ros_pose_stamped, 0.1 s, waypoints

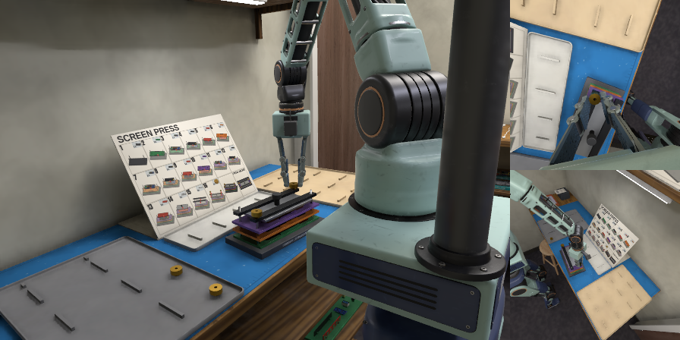R 388 -257 120, 0 0 -100, -88 -47 0, 25. Base. Camera -140 562 430, 60 -75 -28, -79 -62 -5
pose: {position: {x: 0.3883, y: -0.2571, z: 0.1203}, orientation: {x: 0.859, y: -0.512, z: -0.001, w: 0.001}}
gripper: {position: 0.0246}
base: {forward: 0.0000, left: 0.0000, turn_left: 0.000}

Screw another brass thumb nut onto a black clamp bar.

pose: {position: {x: 0.3884, y: -0.2571, z: 0.1204}, orientation: {x: 0.727, y: -0.686, z: -0.001, w: 0.001}}
gripper: {position: 0.0000}
base: {forward: 0.0000, left: 0.0002, turn_left: 0.000}
